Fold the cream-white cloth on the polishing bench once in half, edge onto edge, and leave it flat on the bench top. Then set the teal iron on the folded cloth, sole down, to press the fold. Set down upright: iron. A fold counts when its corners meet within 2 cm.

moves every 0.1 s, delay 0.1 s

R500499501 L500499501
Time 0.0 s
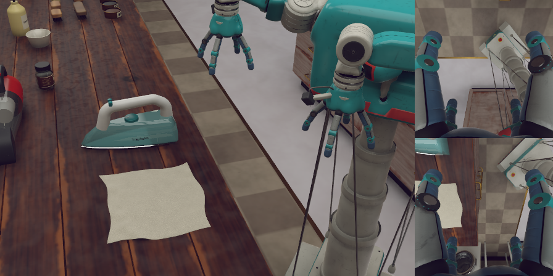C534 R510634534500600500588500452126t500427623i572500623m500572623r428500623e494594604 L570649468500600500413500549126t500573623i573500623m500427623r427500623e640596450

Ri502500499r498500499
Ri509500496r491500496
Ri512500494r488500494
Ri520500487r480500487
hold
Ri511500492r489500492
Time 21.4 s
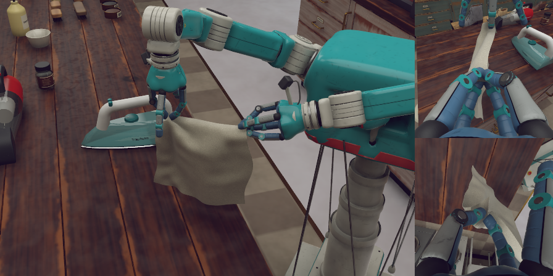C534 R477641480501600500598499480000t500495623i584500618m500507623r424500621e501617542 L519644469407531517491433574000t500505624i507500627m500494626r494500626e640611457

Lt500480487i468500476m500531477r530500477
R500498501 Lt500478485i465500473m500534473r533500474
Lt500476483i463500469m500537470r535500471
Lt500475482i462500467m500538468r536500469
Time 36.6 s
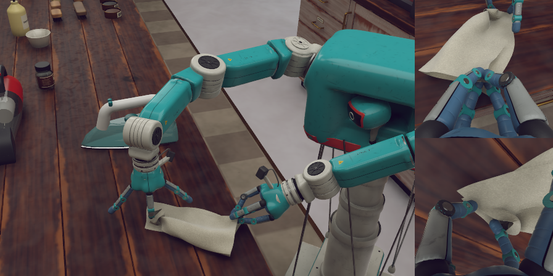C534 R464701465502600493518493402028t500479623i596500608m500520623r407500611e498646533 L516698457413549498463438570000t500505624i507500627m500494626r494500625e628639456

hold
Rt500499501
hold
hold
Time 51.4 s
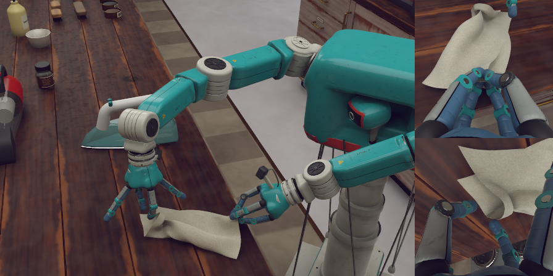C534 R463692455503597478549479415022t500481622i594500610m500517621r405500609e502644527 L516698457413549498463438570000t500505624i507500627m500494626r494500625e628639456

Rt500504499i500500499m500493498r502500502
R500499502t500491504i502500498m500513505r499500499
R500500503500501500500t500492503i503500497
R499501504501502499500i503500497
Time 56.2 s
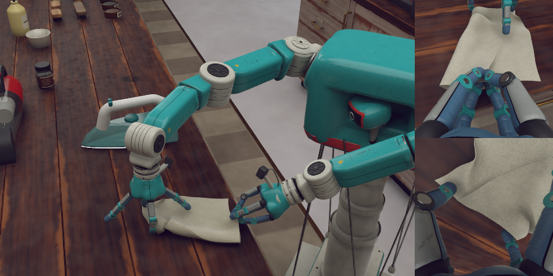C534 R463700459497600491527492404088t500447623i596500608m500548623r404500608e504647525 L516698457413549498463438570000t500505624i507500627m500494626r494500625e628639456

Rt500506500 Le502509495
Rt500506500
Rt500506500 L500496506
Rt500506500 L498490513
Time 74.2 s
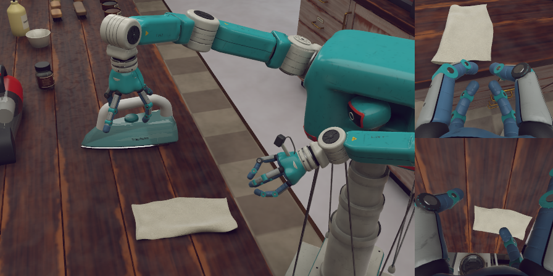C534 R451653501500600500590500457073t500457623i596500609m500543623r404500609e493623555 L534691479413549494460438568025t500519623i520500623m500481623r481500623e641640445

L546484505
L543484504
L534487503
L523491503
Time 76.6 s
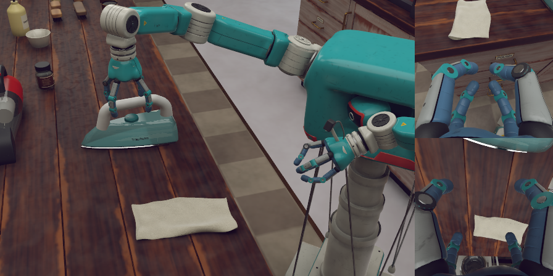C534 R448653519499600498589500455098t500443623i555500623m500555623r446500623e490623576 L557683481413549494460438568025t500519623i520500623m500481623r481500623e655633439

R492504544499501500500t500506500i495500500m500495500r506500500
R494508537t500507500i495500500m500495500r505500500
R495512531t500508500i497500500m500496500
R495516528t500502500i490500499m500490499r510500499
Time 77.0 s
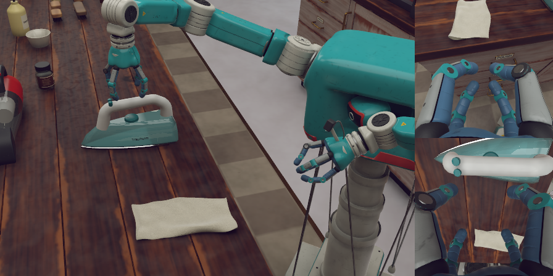C534 R444656536499600497589500454083t500451623i547500623m500547623r454500623e491625591 L557683481413549494460438568025t500519623i520500623m500481623r481500623e655633439

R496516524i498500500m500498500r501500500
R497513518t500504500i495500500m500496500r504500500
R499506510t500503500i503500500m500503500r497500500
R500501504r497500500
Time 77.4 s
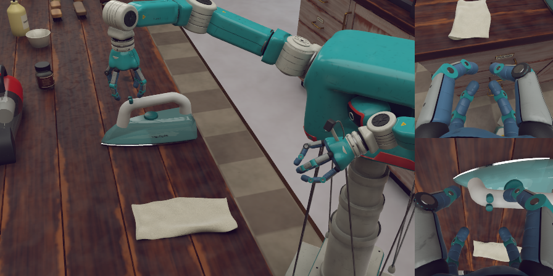C534 R443663545499600497589500454073t500455623i541500623m500541623r459500623e492626597 L557683481413549494460438568025t500519623i520500623m500481623r481500623e655633439

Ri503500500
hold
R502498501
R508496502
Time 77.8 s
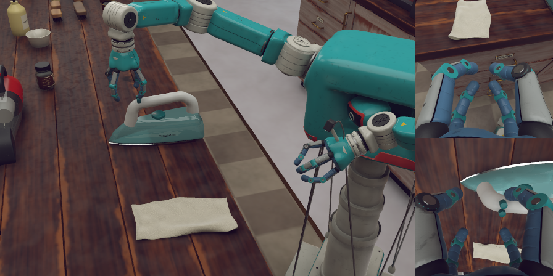C534 R443663546499600497589500454075t500455623i544500623m500544623r456500623e492626598 L557683481413549494460438568025t500519623i520500623m500481623r481500623e655633439

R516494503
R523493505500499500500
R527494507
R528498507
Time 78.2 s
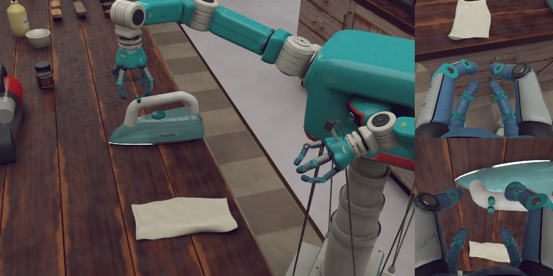C534 R450661547499600497589500454075t500455623i544500623m500544623r456500623e495626605 L557683481413549494460438568025t500519623i520500623m500481623r481500623e655633439

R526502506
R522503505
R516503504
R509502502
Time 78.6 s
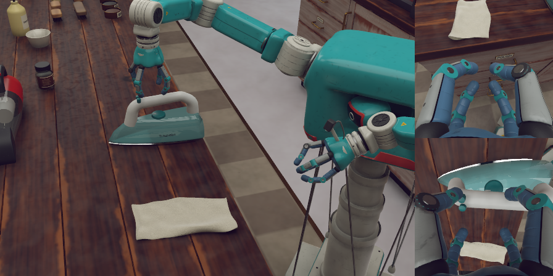C534 R460662549499600497589500455075t500455623i544500623m500544623r456500623e498627611 L557683481413549494460438568025t500519623i520500623m500481623r481500623e655633439

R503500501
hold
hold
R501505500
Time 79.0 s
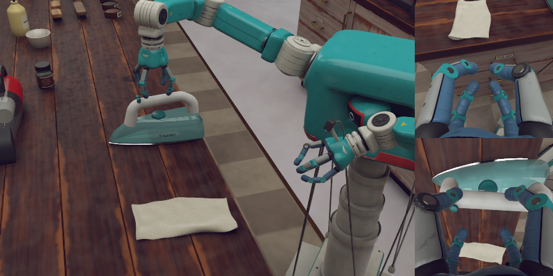C534 R462663549499600497589500454075t500455623i544500623m500544623r456500623e498627611 L557683481413549494460438568025t500519623i520500623m500481623r481500623e655633439

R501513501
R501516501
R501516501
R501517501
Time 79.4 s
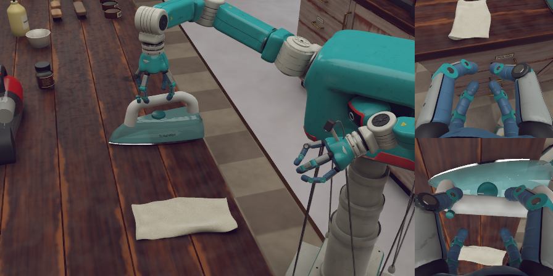C534 R462669549499600497589500455075t500455623i544500623m500544623r456500623e499627613 L557683481413549494460438568025t500519623i520500623m500481623r481500623e655633439

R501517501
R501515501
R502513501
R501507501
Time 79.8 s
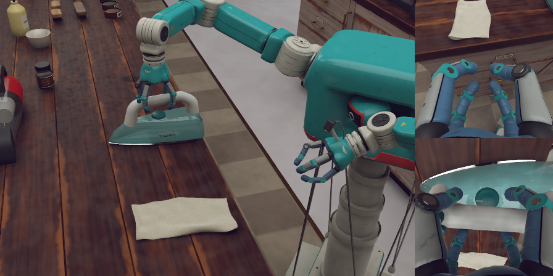C534 R462676549499600497589500454075t500455623i544500623m500544623r456500623e499628614 L557683481413549494460438568025t500519623i520500623m500481623r481500623e655633439

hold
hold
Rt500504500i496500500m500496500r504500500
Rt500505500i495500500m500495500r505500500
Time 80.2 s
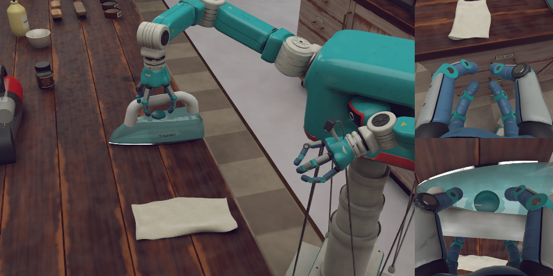C534 R462678550499600497589500454075t500456623i544500623m500544623r456500623e499628614 L557683481413549494460438568025t500519623i520500623m500481623r481500623e655633439

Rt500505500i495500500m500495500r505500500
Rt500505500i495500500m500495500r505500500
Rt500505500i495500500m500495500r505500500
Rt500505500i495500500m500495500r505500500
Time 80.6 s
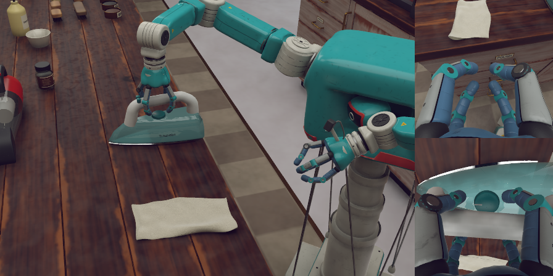C534 R462678549499600497589500454063t500462623i538500623m500538623r462500623e499628614 L557683481413549494460438568025t500519623i520500623m500481623r481500623e655633439

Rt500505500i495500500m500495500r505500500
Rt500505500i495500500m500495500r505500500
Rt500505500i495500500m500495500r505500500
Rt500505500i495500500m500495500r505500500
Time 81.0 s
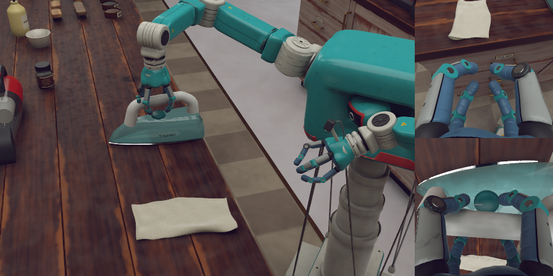C534 R462678549499600497589500454051t500468623i532500623m500532623r467500623e499628614 L557683481413549494460438568025t500519623i520500623m500481623r481500623e655633439

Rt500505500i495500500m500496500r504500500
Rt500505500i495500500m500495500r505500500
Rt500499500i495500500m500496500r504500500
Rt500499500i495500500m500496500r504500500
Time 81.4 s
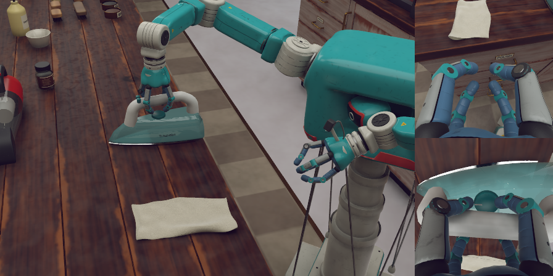C534 R462678550499600497589500454041t500473623i527500623m500528623r472500623e499628614 L557683481413549494460438568025t500519623i520500623m500481623r481500623e655633439

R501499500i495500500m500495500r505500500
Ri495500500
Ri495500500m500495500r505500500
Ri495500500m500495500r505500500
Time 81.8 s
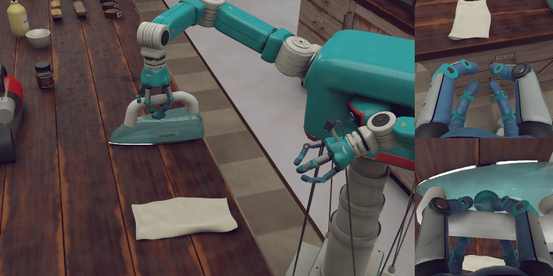C534 R462678549499600497589500454037t500472623i521500623m500522623r478500623e499628614 L557683481413549494460438568025t500519623i520500623m500481623r481500623e655633439

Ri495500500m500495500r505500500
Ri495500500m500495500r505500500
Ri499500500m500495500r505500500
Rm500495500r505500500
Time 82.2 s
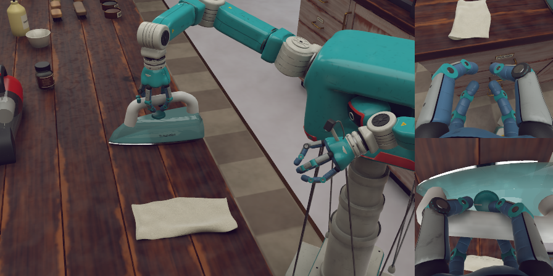C534 R462678550499600497589500454031t500472623i517500624m500517623r483500623e499628614 L557683481413549494460438568025t500519623i520500623m500481623r481500623e655633439

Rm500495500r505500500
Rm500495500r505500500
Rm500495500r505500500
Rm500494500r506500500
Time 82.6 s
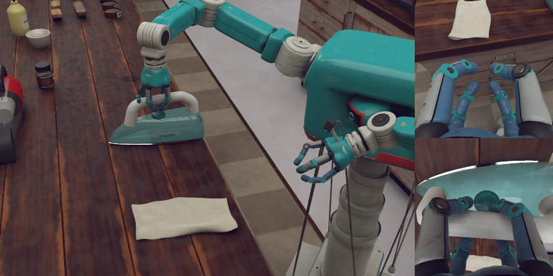C534 R462678549499600497589500454026t500472623i518500624m500511624r488500624e499628614 L557683481413549494460438568025t500519623i520500623m500481623r481500623e655633439

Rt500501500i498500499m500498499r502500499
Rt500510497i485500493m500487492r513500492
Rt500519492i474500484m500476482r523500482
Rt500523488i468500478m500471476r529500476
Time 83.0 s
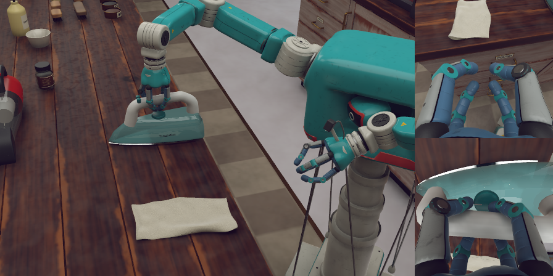C534 R462678549499600497589500454021t500474623i516500623m500508623r492500623e499628614 L557683481413549494460438568025t500519623i520500623m500481623r481500623e655633439

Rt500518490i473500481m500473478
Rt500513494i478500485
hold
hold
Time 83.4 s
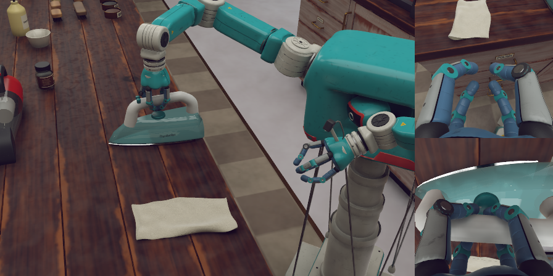C534 R462679549499600497589499454010t500482619i508500619m500505620r494500620e499628614 L557683481413550494460438568025t500519623i520500623m500481623r481500623e655633439

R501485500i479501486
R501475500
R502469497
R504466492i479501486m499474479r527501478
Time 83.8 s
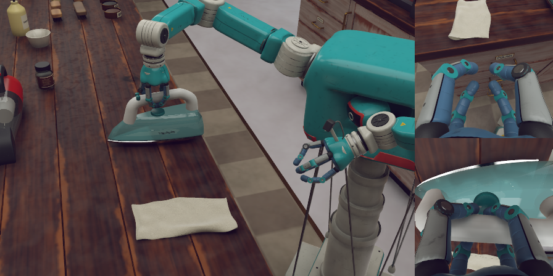C534 R462673549499600497589499454009t500483619i508500619m500505620r494500620e499627613 L557683481413550494460438568025t500519623i520500623m500481623r481500623e655633439

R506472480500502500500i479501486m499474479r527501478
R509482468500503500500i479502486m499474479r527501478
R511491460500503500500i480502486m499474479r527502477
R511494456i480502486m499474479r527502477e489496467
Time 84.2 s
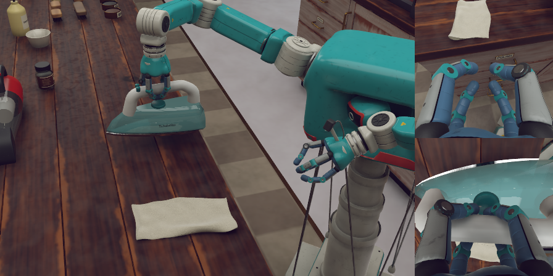C534 R465665539499600497588499452009t500483619i508500619m500505620r494500620e494626603 L557683481413550494460438568025t500519623i520500623m500481623r481500623e655633439

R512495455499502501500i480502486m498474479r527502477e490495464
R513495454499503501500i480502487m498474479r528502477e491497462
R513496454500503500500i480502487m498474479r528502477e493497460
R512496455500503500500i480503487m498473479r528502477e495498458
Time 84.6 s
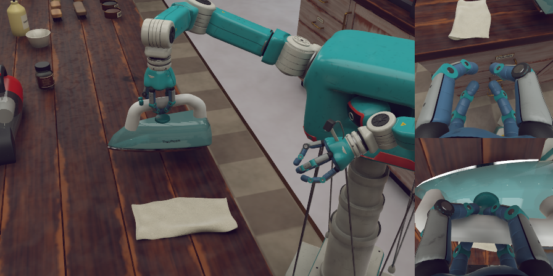C534 R469665518498600497586500449009t500483619i508500619m500505620r494500620e490625586 L557683481413549494460438568025t500519623i520500623m500481623r481500623e655633439

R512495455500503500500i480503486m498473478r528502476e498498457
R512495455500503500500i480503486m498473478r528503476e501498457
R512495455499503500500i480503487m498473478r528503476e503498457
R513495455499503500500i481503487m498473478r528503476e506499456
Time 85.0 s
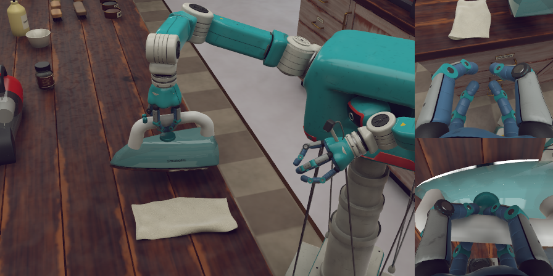C534 R474666498499600497583500445009t500483619i508500619m500505620r494500620e490624567 L557683481413550494460438568025t500519623i520500623m500481623r481500623e655633439

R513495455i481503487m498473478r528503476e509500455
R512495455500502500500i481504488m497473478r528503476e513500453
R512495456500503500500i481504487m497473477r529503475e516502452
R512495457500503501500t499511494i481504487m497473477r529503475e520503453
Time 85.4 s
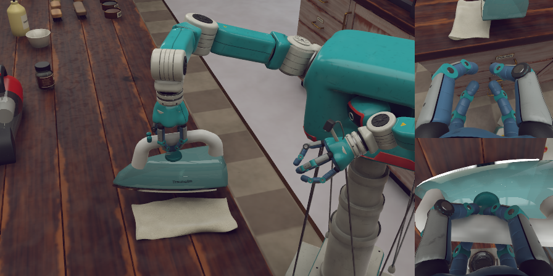C534 R478666478499600497581499442009t500483619i508500619m500505620r494500620e495625546 L557683481413550494460438568025t500519623i520500623m500481623r481500623e655633439

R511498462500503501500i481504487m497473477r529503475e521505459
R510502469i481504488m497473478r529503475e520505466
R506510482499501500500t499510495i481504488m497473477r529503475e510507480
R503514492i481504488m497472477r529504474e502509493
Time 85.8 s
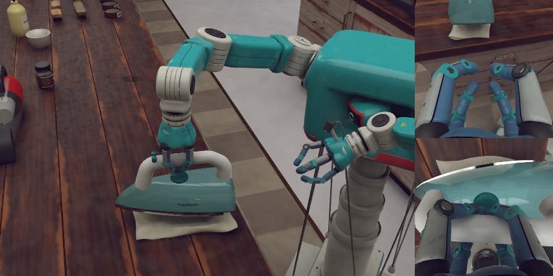C534 R483668462498600497579500439009t500483619i508500619m500505620r494500620e502628532 L557683481413550494460438568025t500519623i520500623m500481623r481500623e655633439

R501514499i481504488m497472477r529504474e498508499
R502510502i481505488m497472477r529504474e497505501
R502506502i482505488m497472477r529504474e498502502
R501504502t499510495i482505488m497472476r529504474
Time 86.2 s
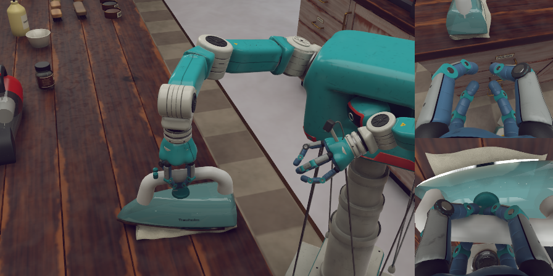C534 R483676460498600497579499439009t500483619i508500619m500505620r494500620e501631532 L557683481413550494460438568025t500519623i520500623m500481623r481500623e655633439

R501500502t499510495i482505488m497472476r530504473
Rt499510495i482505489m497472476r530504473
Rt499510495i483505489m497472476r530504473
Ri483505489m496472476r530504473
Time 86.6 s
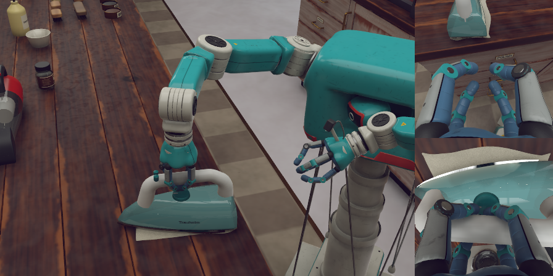C534 R483677460498600496579499439009t500483619i508500619m500505620r494500620e501631532 L557683481413549494460438568025t500519623i520500623m500481623r481500623e655633439

R501502501t499507497i487502493m498477483r524502481
Rt500502499i495502498m499491495r509501495
Rt500498500i501500500m500501500r499500500
Rt500496501i503500500m500502500r498500500
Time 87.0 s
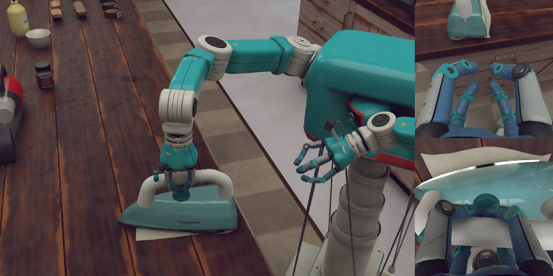C534 R483678460498600497579499439008t500484618i508500619m500506620r494500621e501632532 L557683481413549494460438568025t500519623i520500623m500481623r481500623e655634439

Rt500496501i504500500m500502500r497500500
Rt500495500i504500500m500503499r497500499
Rt500484503i518500503m500521502r479500502
Rt500476503i527500503m500530502r470500502
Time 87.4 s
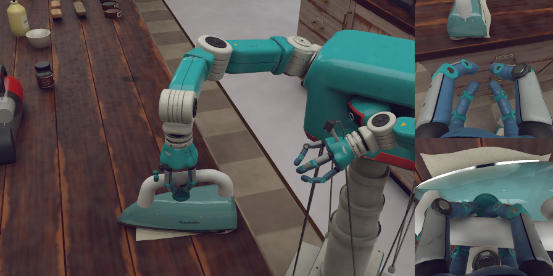C534 R483678460498600497579499439018t500478619i513500620m500510620r490500621e501632532 L557683481413549494460438568025t500519623i520500623m500481623r481500623e655634439

Rt500480503i525500503m500528502r473500502
Rt500491501i516500501
Rt500500501i508500500r492500500
Ri504500500m500504500
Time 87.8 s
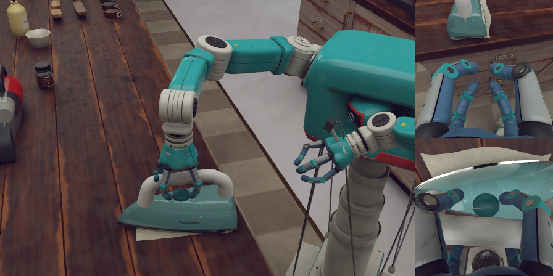C534 R483678460498600497579499439069t500457623i538500623m500539623r461500623e501632532 L557683481413549494460438568025t500519623i520500623m500481623r481500623e655634439

R501497501
R501487501
R501476502r499500500
R501469502
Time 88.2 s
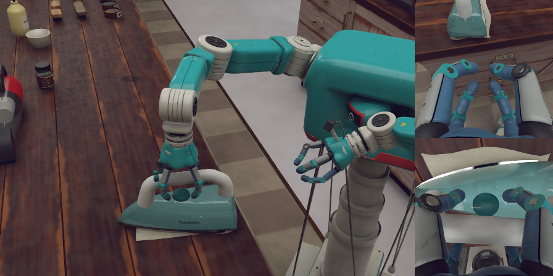C534 R483675461498600497579499439069t500459623i541500623m500541623r459500623e502630532 L557683481413549494460438568025t500519623i520500623m500481623r481500623e655634439

R502466502
R504466505
R507466510500498500500
R514468521500493500500
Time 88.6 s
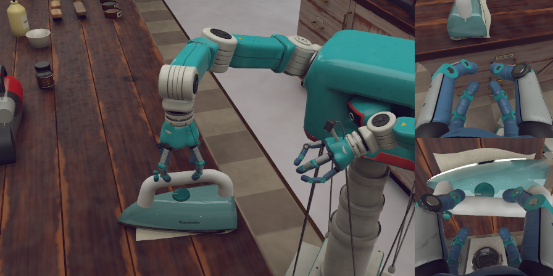C534 R484661462498600497579499439069t500459623i541500623m500541623r459500623e504623533 L557683481413549494460438568025t500519623i520500623m500481623r481500623e655634439

R521471530500487500500
R525474538500484500500
R528475541500483500500
R529478541500483500500
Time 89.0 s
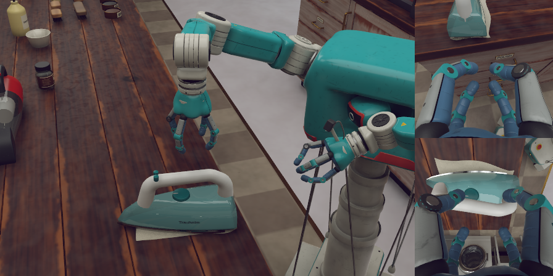C534 R492651473499600496588500453069t500459623i541500623m500541623r459500623e499618545 L557683481413549494460438568025t500519623i520500623m500481623r481500623e655634439

R528479538500484500500
R521484530501488499500
R514488521501491499500
R508494511
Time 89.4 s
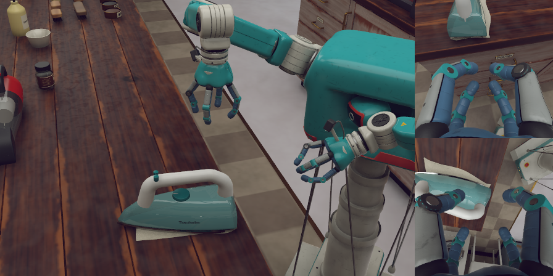C534 R503643489499600496596500474069t500459623i541500623m500541623r459500623e496615559 L557683481413549494460438568025t500519623i520500623m500481623r481500623e655633439

R503497504
hold
hold
hold
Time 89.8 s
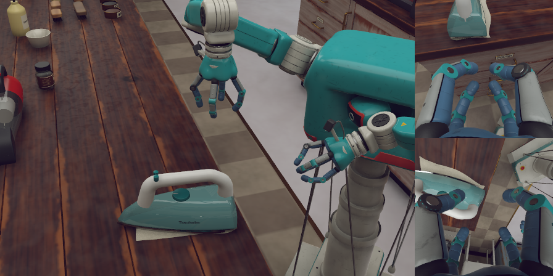C534 R505642492500600497597500478069t500459623i541500623m500541623r459500623e496615561 L557683481413549494460438568025t500519623i520500623m500481623r481500623e655633439

hold
hold
hold
hold
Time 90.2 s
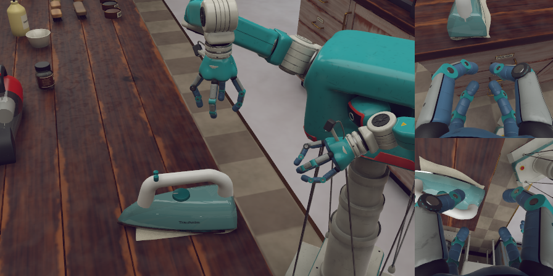C534 R505642492500600497597500478069t500459623i541500623m500541623r459500623e496615561 L557683481413549494460438568025t500519623i520500623m500481623r481500623e655633439

hold
hold
hold
hold
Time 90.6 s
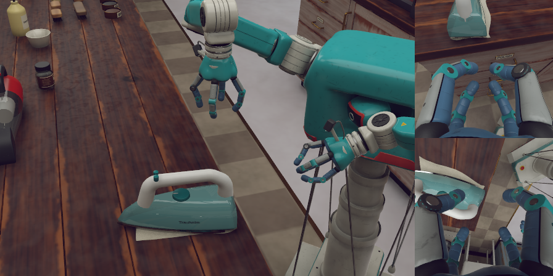C534 R505642492500600497597500478069t500459623i541500623m500541623r459500623e496615561 L557683481413549494460438568025t500519623i520500623m500481623r481500623e655633439

hold
hold
hold
hold
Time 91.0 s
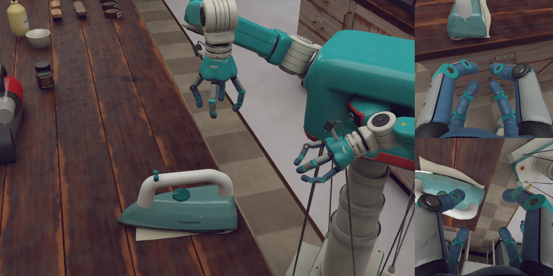C534 R505642492500600497597500478069t500459623i541500623m500541623r459500623e496615561 L557683481413549494460438568025t500519623i520500623m500481623r481500623e655633439

done
